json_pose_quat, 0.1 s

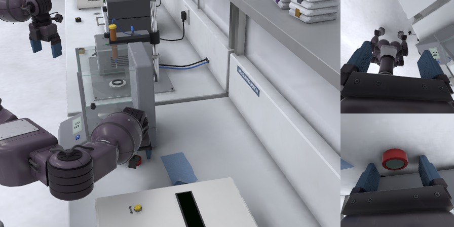R 494 -489 20, 24 24 -94, -72 70 -1, 80. L 609 -18 248, 0 0 -100, 0 -100 0, 94. Camera -425 -1256 847, 72 49 -49, 55 -84 -3
{"right": {"position": [0.494, -0.489, 0.020], "rotation": [0.159, -0.383, 0.908, 0.063], "gripper": 0.080}, "left": {"position": [0.609, -0.018, 0.248], "rotation": [0.000, 1.000, 0.000, 0.000], "gripper": 0.094}}

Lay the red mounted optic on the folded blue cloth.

{"right": {"rotation": [0.159, -0.387, 0.906, 0.064], "gripper": 0.040}}
